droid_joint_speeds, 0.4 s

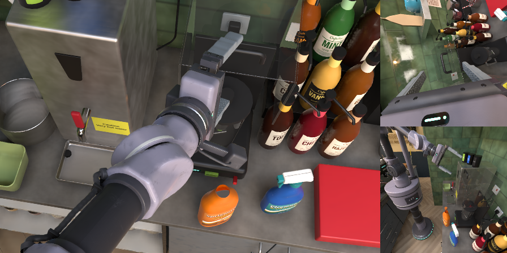R joints -26 -4 125 6 -5 78, 509 237 681, 80 39 -45, -34 -33 -88, 110. Torso joints 484. Camera 207 -32 1303, 29 33 -90, 81 -59 4

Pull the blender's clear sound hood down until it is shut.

[0.00, 0.00, 0.01, -0.18, -0.04, 0.19, 0.00, 0.000]
